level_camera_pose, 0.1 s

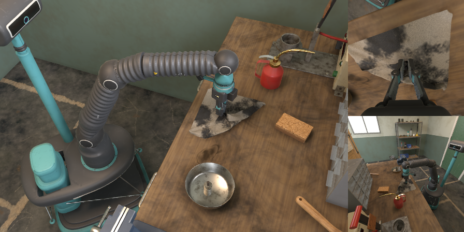R 121 963 779, 0 100 0, 60 0 80, 10. Camera 1804, -4 78 62, 100 5 0
R530741445500600500560500580010

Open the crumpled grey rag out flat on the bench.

R531741446500600500560500580005
